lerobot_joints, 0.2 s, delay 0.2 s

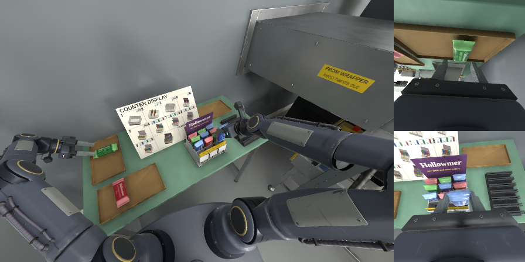R joints 7 -9 -4 130 11 17 -45, 425 -263 1067, 68 18 -71, 27 -96 2, 49. L joints 33 58 -7 39 31 90 63, 586 421 933, 17 -69 -71, 97 24 0, 56. Torso joints 523. Base. Camera 48 -21 1535, 63 -18 -75, -27 -96 0
{"right_j1.pos": 7.3, "right_j2.pos": -9.3, "right_j3.pos": -4.1, "right_j4.pos": 129.6, "right_j5.pos": 11.3, "right_j6.pos": 16.6, "right_j7.pos": -45.2, "right_grip.pos": 45, "left_j1.pos": 33.0, "left_j2.pos": 58.0, "left_j3.pos": -6.9, "left_j4.pos": 38.7, "left_j5.pos": 30.9, "left_j6.pos": 90.5, "left_j7.pos": 63.1, "left_grip.pos": 51, "t1.pos": 523.4, "forward.pos": 0.0, "left.pos": 0.0, "turn_left.pos": 0.0}

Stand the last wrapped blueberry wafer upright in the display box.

{"right_j1.pos": -4.7, "right_j2.pos": -3.6, "right_j3.pos": -19.0, "right_j4.pos": 133.0, "right_j5.pos": 33.7, "right_j6.pos": 8.6, "right_j7.pos": -70.2, "right_grip.pos": 36, "left_j1.pos": 33.0, "left_j2.pos": 58.0, "left_j3.pos": -6.9, "left_j4.pos": 38.7, "left_j5.pos": 30.9, "left_j6.pos": 90.5, "left_j7.pos": 63.1, "left_grip.pos": 51, "t1.pos": 523.4, "forward.pos": 0.0, "left.pos": 0.0, "turn_left.pos": 0.0}
